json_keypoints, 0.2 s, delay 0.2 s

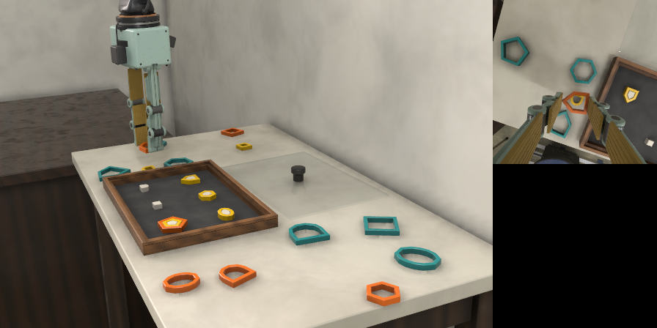R 948 152 79, 0 0 -100, 22 -98 0, 53. Camera 647 -1132 459, 36 87 -33, 92 -39 -3
{"arm": {"points": [948.8, 151.5, 198.7, 940.4, 187.0, 78.7, 956.1, 116.1, 78.6]}}

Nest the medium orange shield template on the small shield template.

{"arm": {"points": [969.5, 95.9, 199.0, 947.1, 116.7, 79.0, 991.9, 74.7, 79.1]}}
